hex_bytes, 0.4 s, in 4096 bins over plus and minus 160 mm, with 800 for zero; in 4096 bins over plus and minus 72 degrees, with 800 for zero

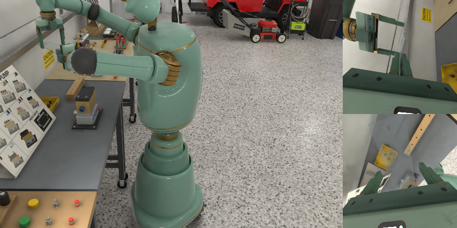R -560 414 1398, 0 100 0, 72 0 70, 93. L -506 427 1320, -69 1 72, 0 100 -1, 5. Base. Camera 1567, 2 49 87, 100 -4 0

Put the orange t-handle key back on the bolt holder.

8C27F65C180080080026A800800800800800800FFF800800800
